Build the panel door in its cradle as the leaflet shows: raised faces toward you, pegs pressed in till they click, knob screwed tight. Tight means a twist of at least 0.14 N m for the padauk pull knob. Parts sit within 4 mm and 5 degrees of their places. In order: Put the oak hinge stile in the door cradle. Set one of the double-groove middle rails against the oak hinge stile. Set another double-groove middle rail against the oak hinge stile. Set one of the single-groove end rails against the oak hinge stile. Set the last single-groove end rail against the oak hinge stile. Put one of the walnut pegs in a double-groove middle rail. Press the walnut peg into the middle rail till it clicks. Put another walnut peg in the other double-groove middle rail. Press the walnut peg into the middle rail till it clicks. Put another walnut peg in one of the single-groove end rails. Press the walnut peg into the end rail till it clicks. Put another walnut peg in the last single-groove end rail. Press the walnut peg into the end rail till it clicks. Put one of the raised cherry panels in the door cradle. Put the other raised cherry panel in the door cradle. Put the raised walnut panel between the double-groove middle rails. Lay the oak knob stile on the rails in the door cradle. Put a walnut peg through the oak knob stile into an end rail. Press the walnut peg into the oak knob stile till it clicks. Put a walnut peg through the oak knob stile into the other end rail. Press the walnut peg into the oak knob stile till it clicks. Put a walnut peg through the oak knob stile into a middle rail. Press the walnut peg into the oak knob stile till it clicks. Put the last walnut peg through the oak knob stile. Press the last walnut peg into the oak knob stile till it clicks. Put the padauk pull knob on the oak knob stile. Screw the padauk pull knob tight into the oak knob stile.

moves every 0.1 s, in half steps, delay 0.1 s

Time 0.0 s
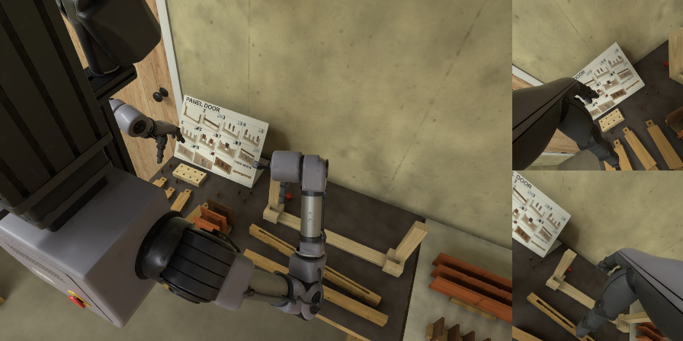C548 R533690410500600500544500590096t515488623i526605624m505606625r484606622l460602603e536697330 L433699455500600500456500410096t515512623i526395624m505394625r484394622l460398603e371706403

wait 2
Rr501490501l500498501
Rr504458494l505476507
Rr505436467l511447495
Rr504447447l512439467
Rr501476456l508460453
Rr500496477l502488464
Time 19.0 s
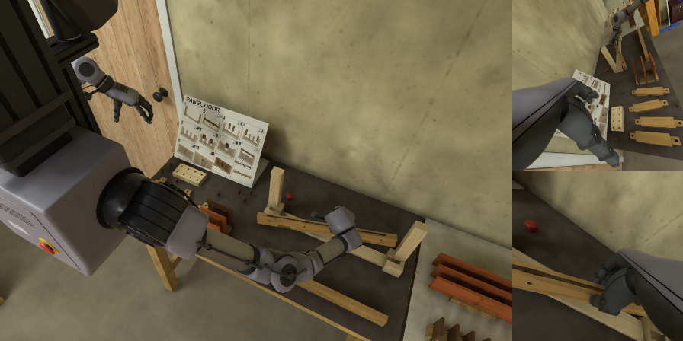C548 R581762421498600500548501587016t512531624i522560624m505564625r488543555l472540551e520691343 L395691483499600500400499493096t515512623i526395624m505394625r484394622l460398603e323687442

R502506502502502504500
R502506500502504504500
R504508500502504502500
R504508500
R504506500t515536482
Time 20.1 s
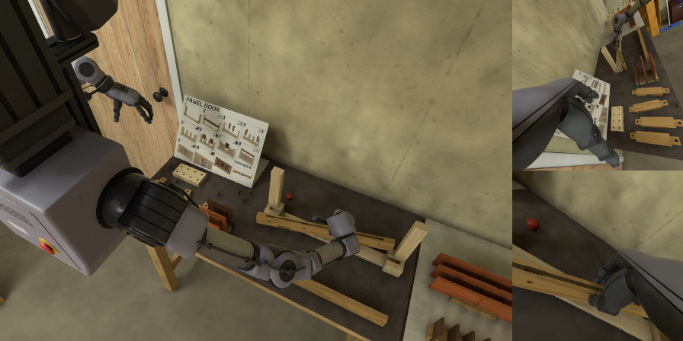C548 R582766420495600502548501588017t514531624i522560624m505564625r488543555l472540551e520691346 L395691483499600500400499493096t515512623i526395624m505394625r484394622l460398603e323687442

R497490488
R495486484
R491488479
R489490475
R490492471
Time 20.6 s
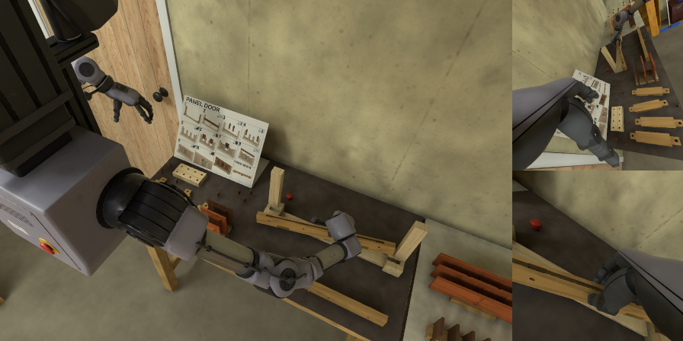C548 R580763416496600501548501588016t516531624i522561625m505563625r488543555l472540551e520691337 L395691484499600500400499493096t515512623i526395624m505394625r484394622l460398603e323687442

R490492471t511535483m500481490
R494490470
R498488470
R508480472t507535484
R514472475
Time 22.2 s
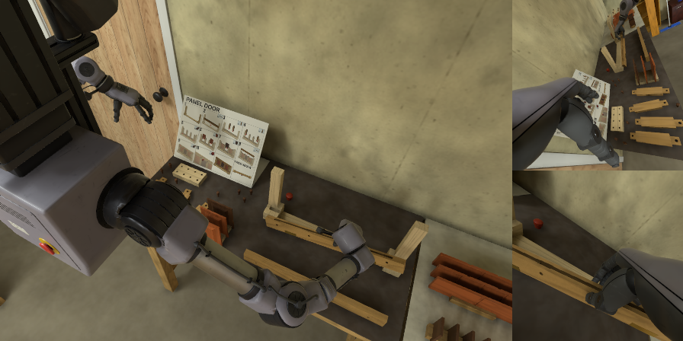C548 R582754401496600502549501587015t520531624i522562625m505561624r488543555l472540551e524684321 L395691484499600500400499493096t515512623i526395624m505394625r484394622l460398603e323687442

R504524492
R507534488
R507540486t501534484
R505540486
R507540486
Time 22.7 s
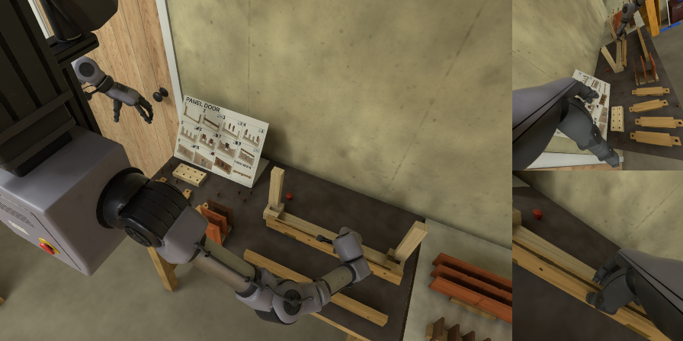C548 R583763398495600502549501587015t519531624i522562625m505561624r488543555l472540551e522687323 L395691484499600500400499493096t515512623i526395624m505394625r484394622l460398603e323687442

R507538486
R507532490
R504526492t500534484
R504518496
R504516498
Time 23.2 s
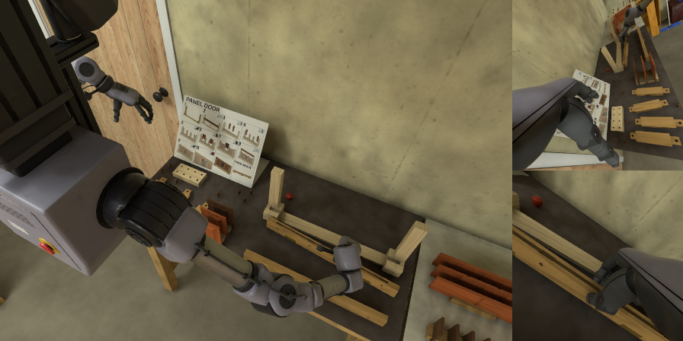C548 R584772395495600502550501587016t518531624i522562625m505562624r488543555l472540551e519691329 L395691484499600500400499493096t515512623i526395624m505394625r484394622l460398603e323687442

R504512498
R504508498t499526490i499487495m500488494
R502504500t500509498i500496499m500496499
Rt501500500i500501500m500501500
Rt501500500
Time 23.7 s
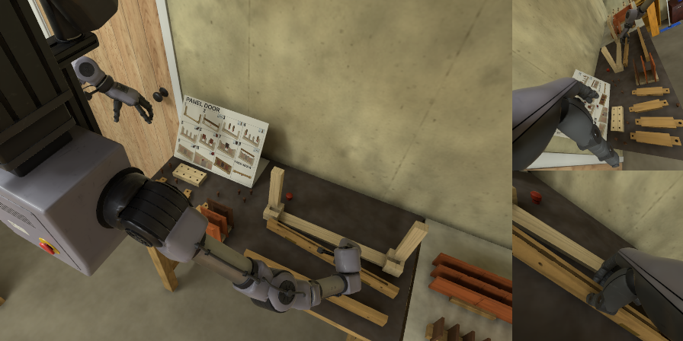C548 R585774395495600502550501587018t518529624i522563625m505562625r488543555l472540551e519692332 L395691484499600500400499493096t515512623i526395624m505394625r484394622l460398603e323687442

Rt500500499i500501500m500501500
R500500500500498500500i500501500m500501500
Rt500499499i500503500m500503500
Rt499494500i501507500m500507500r500499503l500499502
Rt497490500i501510500m500510500r500499505l500498505
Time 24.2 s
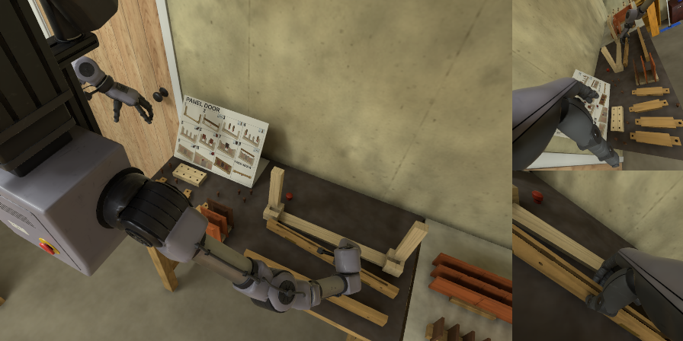C548 R585774395495600502549501587023t518527624i522565625m505565625r488543555l472540551e519692332 L395691484499600500400499493096t515512623i526395624m505394625r484394622l460398603e323687442

Rt497487500i501512500m500512500r500499505l501498506
Rt498489500i501511500m500512500r500499505l500499505
Rt499494500m500507500r500499505l500500504
Ri500503500r500499504
Rr500498503
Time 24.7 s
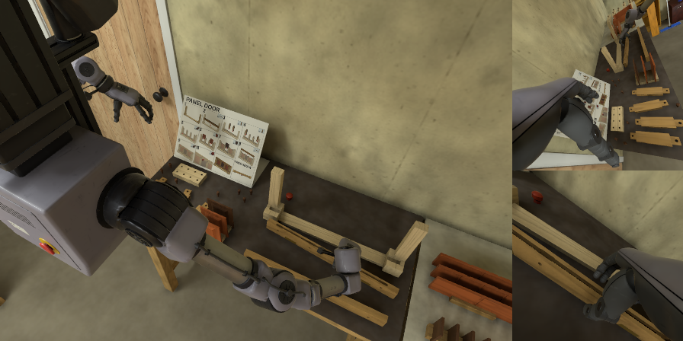C548 R585774395495600502549501587052t515513624i524580625m505580625r489541563l473538558e519692332 L395691484499600500400499493096t515512623i526395624m505394625r484394622l460398603e323687442

Rr500499502
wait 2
R496500502
R490500505500502498500
R481502511500502496500
R473502514500502494500
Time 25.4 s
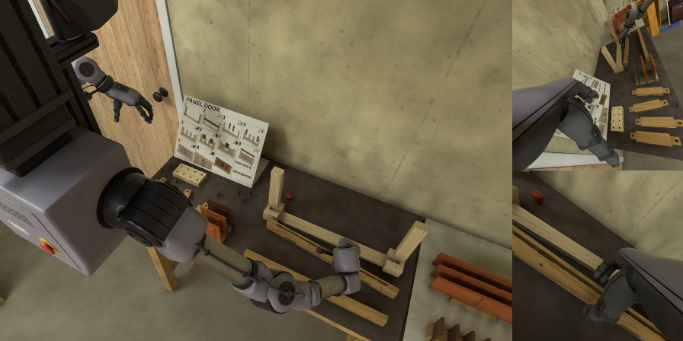C548 R584774396496600502549500587052t515513624i524580625m505580625r489540566l473538559e518692331 L396691484499600500400499493096t515512623i526395624m505394625r484394622l460398603e323687442

R469500514500502494500
R471500514500500496500
R479500511500500496500
R488500507
hold
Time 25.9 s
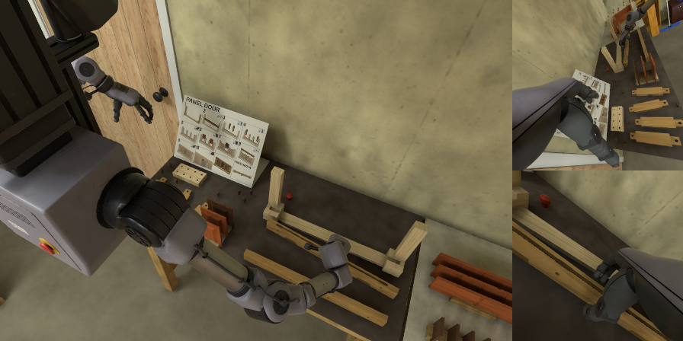C548 R577775399501600502550498586052t515513624i524580625m505580625r489540566l473538559e515694325 L395691484499600500400499493096t515512623i526395624m505394625r484394622l460398603e323687442

hold
Rt500502500i500498500m500499500
Rt500506500i499495500m500496500
Rt500509500i499492500m500492500
Rt500511500i499490500m500490500
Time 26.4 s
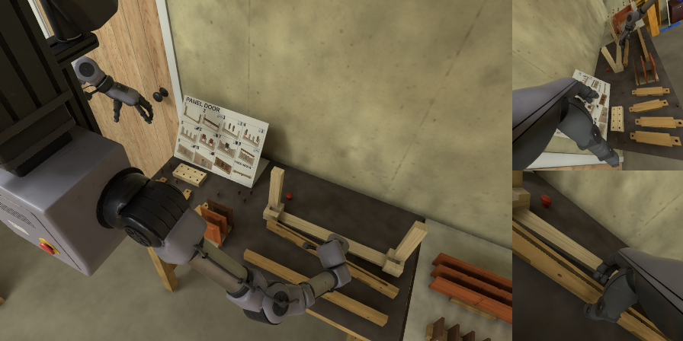C548 R576775400501600502550498586043t515518624i523576625m505576625r489540566l473538559e515694325 L395691484499600500400499493096t515512623i526395624m505394625r484394622l460398603e323687442

Rt500510500i499489500m500489500
Rt500509500i499489500m500489500
Rt500509500i499489500m500489500
Rt500509500i500496500m500494500
Rt500501500i500499500m500501500
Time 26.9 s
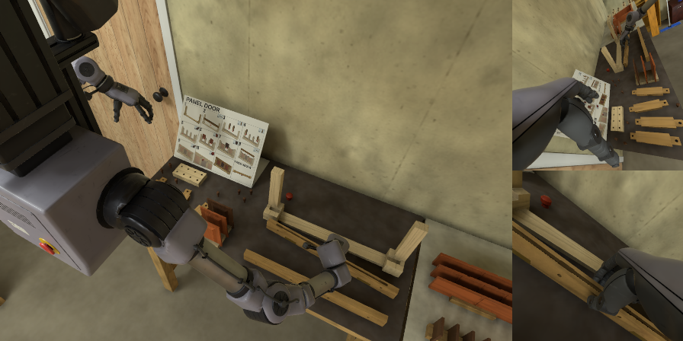C548 R576774400501600502550498586019t515529625i522563626m505562626r489540566l473538559e515694325 L395691484499600500400499493096t515512623i526395624m505394625r484394622l460398603e323687442

Rt501512495i500494497m500495497r500500499l500500499
Rt503526489i499486495m500488494r500500497l500500497
Rt504534484i498481493m500483492
Rr500500497
Rt504533485i498480493m500482492r500500497l500500498
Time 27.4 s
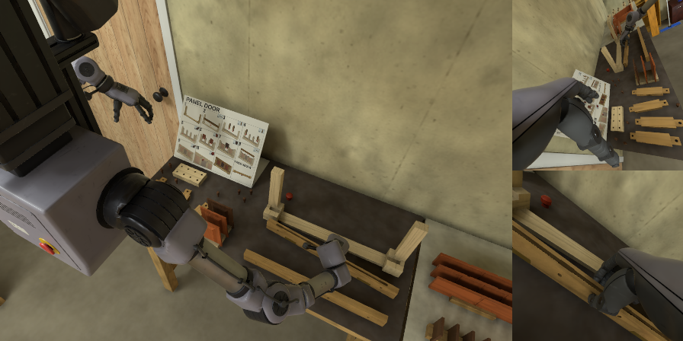C548 R576775400501600502550498586016t515531623i522562625m505562624r489540563l473538556e515694325 L395691484499600500400499493096t515512623i526395624m505394625r484394622l460398603e323687442

Rl500500498
Rr500500497l500500498
Rm500483492r500501497l500501498
hold
Rt505534484r500501497l500501498
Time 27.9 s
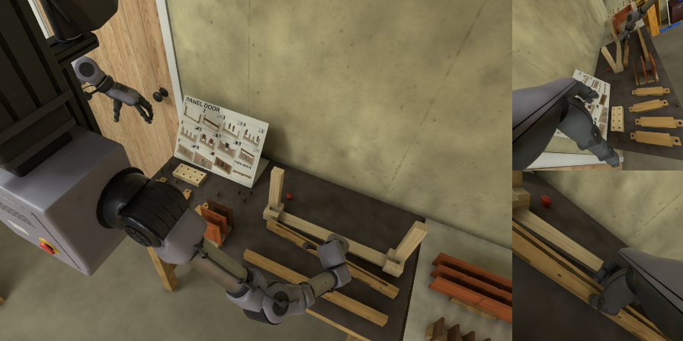C548 R576775400501600502550498586016t515531624i522562625m505561625r488541558l473539553e515694325 L395691484499600500400499493096t515512623i526395624m505394625r484394622l460398603e323687442

hold
R498500498
Rr500501499l500501498
hold
R500500500
hold
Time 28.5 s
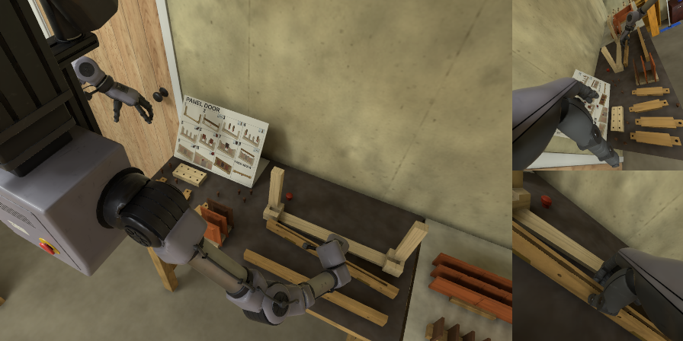C548 R576775400501600502550498586016t515531624i522562625m505562625r488542556l472540551e515694325 L395691484499600500400499493096t515512623i526395624m505394625r484394622l460398603e323687442

R500496500
R500490500
R502478502
R504460504
R505444512498498500500
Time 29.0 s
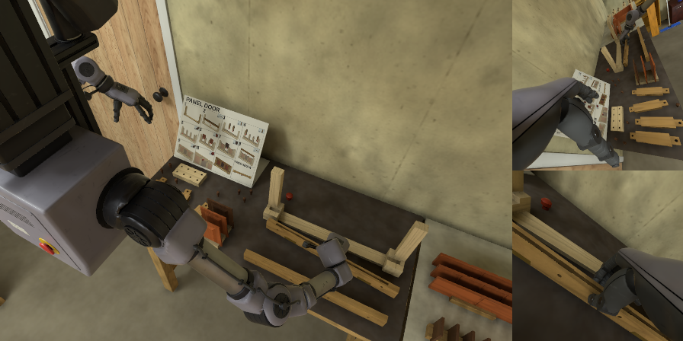C548 R576772400501600502550498586016t515531624i522562626m505562625r488543556l472540551e515693324 L395691484499600500400499493096t515512623i526395624m505394625r484394622l460398603e323687442

R509436525498494498500
R514438541500490498500
R515450555500488498500
R514468561498490498500
R513488559498492498500
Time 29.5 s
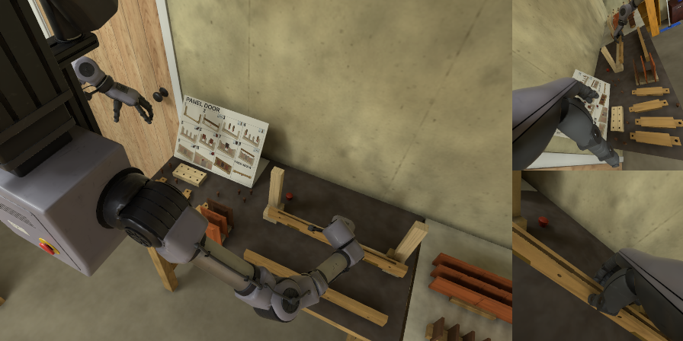C548 R579757410503600501544498590016t515531624i522562626m505562625r488543556l472540551e521689325 L395691483499600500400499493096t515512623i526395624m505394625r484394622l460398603e323687442

R509502547
R508508531
R507508518
R505506510
R504502504
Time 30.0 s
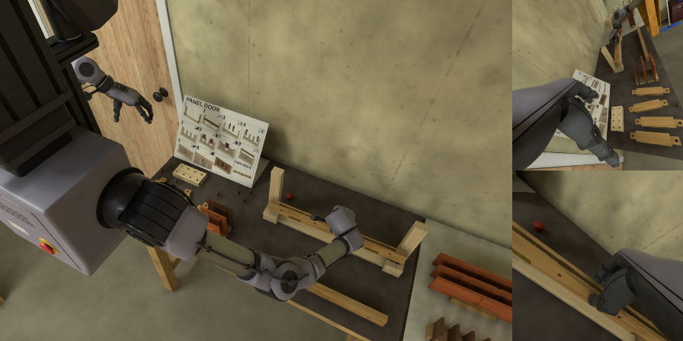C548 R581759419503600500541498591016t515531624i522562626m505562625r488543556l472540551e521691339 L395691484499600500400499493096t515512623i526395624m505394625r484394622l460398603e323687442

hold
hold
R502498502
R504500504502498500500
R504500506
R504502506502498498500
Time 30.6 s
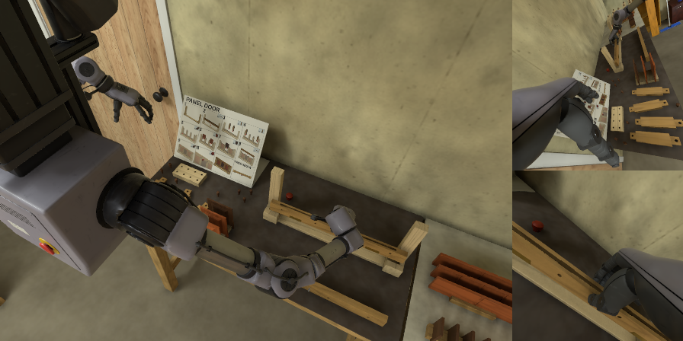C548 R582759420504600501541498591016t515531624i522562626m505562625r488543556l472540551e521691340 L395691484499600500400499493096t515512623i526395624m505394625r484394622l460398603e323687442

R504502506504498498500
R504506504
R504506502
R502506502
R500508502
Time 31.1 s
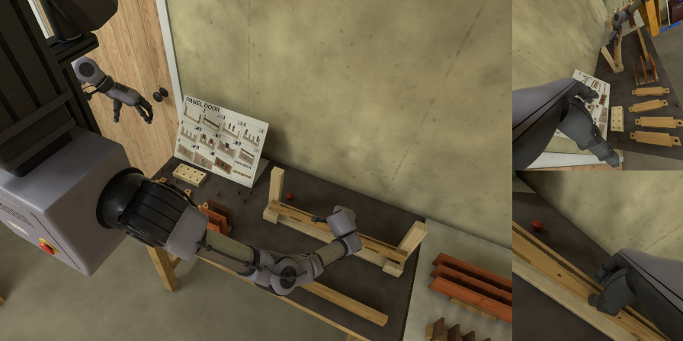C548 R583761420504600503540496592016t515531624i522561625m505561625r488543556l472540551e520691342 L395691483499600500400499493096t515512623i526395624m505394625r484394622l460398603e323687442

R498506504
R494502506
R494500506
R498502506502500502500
R500506504502500504500
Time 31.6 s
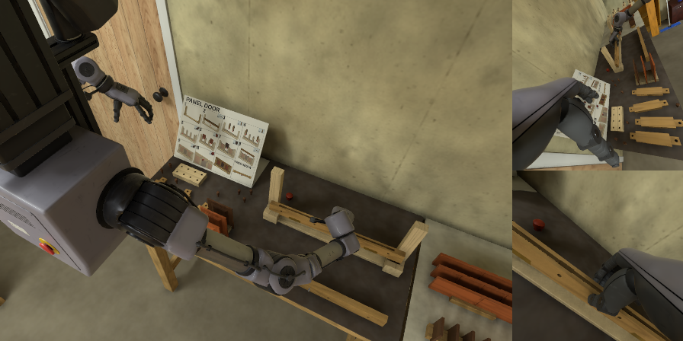C548 R581763421504600503540496592016t515531624i522561625m505561625r488543556l472540551e519692343 L395691483499600500400499493096t515512623i526395624m505394625r484394622l460398603e323687442

R502508502502500504500
R502510500
R502508500
R504508500
R504506500
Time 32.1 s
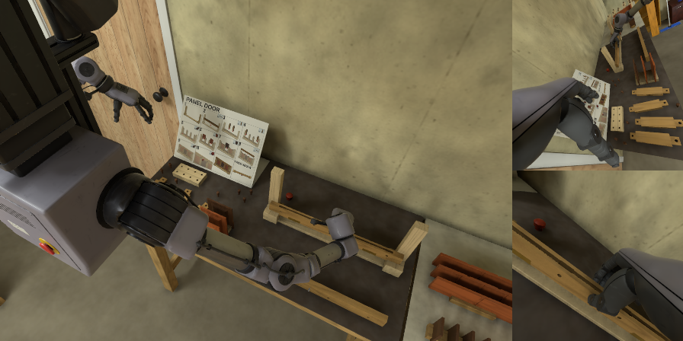C548 R582765421502600504540496592016t515530624i522561625m505561625r488543556l472540551e519692345 L395691483499600500400499493096t515512623i526395624m505394625r484394622l460398603e323687442

hold
R500498500
hold
R502498500
hold
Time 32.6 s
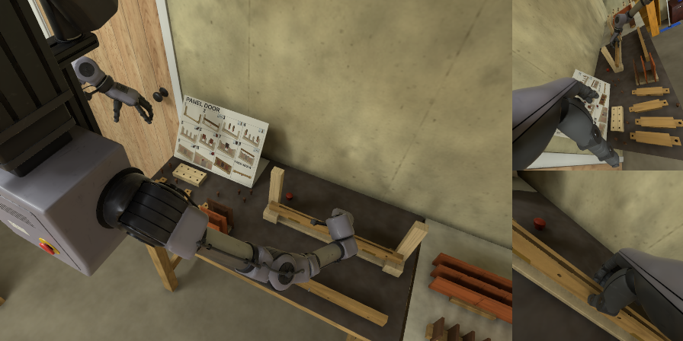C548 R582765421502600504540496592016t515530624i522561625m505561625r488543556l472540551e519692345 L395691484499600500400499493096t515512623i526395624m505394625r484394622l460398603e323687442

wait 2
R502500500t502518494i499490496m500492496
Rt500499500i500499500m500499500
Ri500501500m500501500
Ri500501500
Rt500501500i500501500m500501500
Rt500500499i500501500m500501500
Rt500496500i501505500m500505500
Rt500493500i501508500m500509500r500498505l500499504
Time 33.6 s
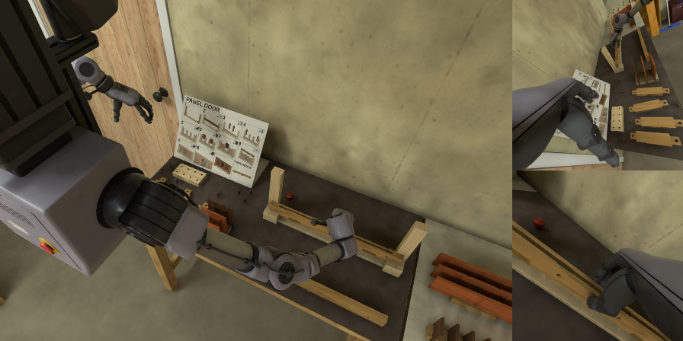C548 R582765421502600504540496592021t515527624i522563626m505563625r488543556l472540551e519692345 L395691484499600500400499493096t515512623i526395624m505394625r484394622l460398603e323687442

Rt500490500i501511500m500511500r500497506l501498506
Rt500490500i501511500m500512500r500498508l501498506
Ri501509500m500509500l500499505
Rr500500504
Rl500500502
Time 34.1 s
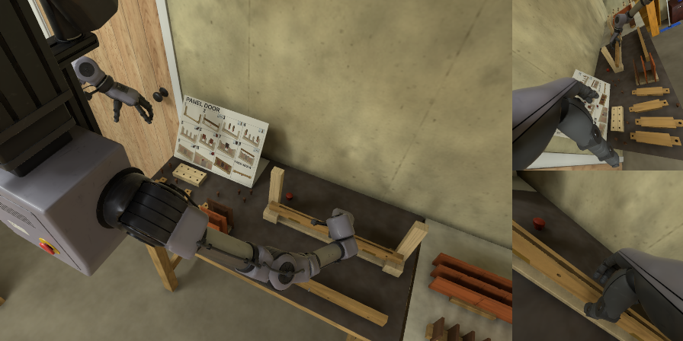C548 R582765421502600504540496592048t515515624i523578626m505578625r489540564l473538558e519692345 L395691484499600500400499493096t515512623i526395624m505394625r484394622l460398603e323687442

hold
R500496500
R500490500
R498482500
R494472500500498502500
R482466501500490502500t500499501i500501500m500502500
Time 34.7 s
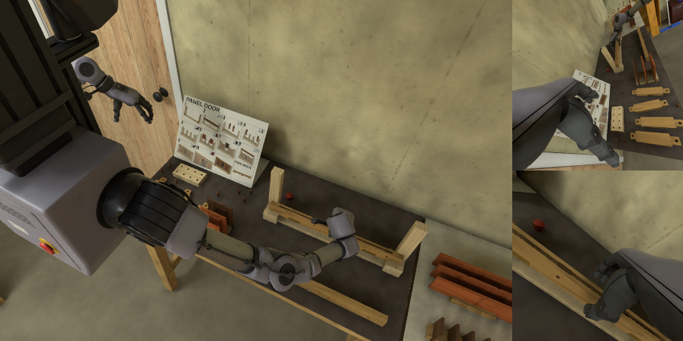C548 R582763421502600504540495592050t515514624i523579626m505579625r489540566l473538559e520692343 L395691484499600500400499493096t515512623i526395624m505394625r484394622l460398603e323687442

R464466504500480500500
R444474505500472500500t500499500i500501500m500501500
R426486506500464500500
R413490507500456502500
R409492509498454502500
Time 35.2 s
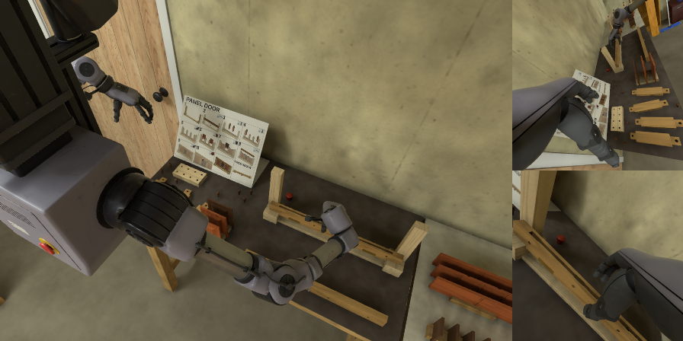C548 R570756422502600504520496598052t515513624i523580626m505581625r489540566l473538559e519692335 L396691484499600500400499493096t515512623i526395624m505394625r484394622l460398603e323687442

R409494509498454500500
R409496509500454500500
R407500511500454502500
R407502515498456502500
R405506518498456502500
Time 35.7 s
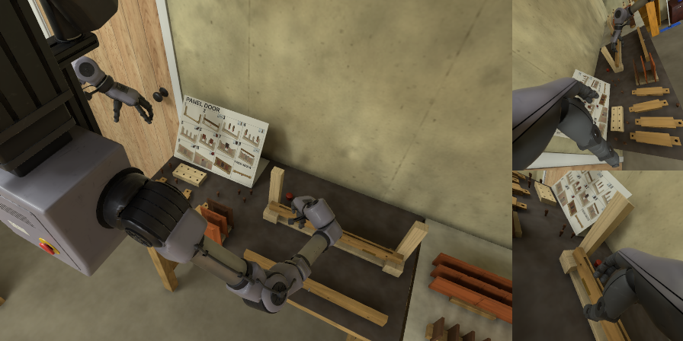C548 R545754424501600503478497597052t515513624i524580626m505581625r489540566l473538559e514697333 L395691483499600500400499493096t515512623i526395624m505394625r484394622l460398603e323687442

R403510518498456502500
R405510520498456500500
R403510522498456500500
R409510521500460502500
R421510517500466502500
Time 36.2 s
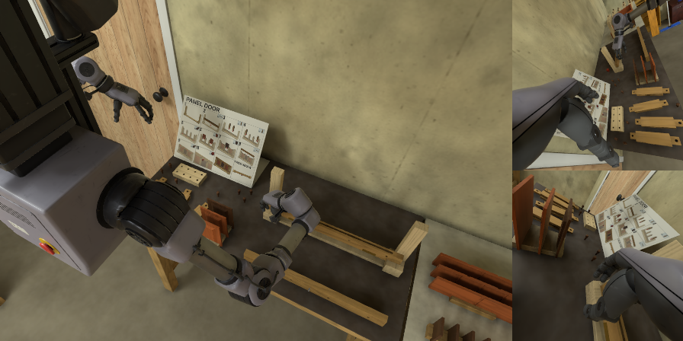C548 R520756430500600502441499581052t515513624i524580626m505581625r489540566l473538559e504704340 L396691484499600500400499493096t515512623i526395624m505394625r484394622l460398603e323687442

R441506513498474500500
R459504510498482500500
R480502505500490502500
hold
hold
